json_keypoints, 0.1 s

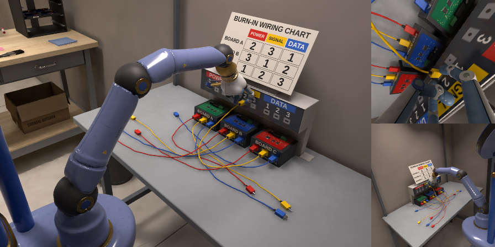R 724 -18 1036, 54 0 -84, 84 3 54, 34, tips 0 28 103, 20 11 147, -20 11 146. Base. Camera -133 -618 1569, 59 61 -53, 73 -68 3
{"arm": {"points": [659.4, -18.6, 1137.2, 701.2, -18.9, 1021.5, 746.4, -17.4, 1050.2], "thumb": [0.0, 28.3, 102.7], "index": [20.2, 10.9, 146.8], "middle": [-20.2, 11.2, 146.1]}, "base": [0.0, 0.0, 0.000]}

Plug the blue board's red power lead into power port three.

{"arm": {"points": [634.9, -20.8, 1157.9, 676.8, -20.0, 1042.4, 721.6, -17.3, 1070.8], "thumb": [0.0, 28.4, 101.8], "index": [20.1, 10.9, 146.9], "middle": [-19.5, 10.8, 146.4]}, "base": [0.2, 0.0, 0.000]}
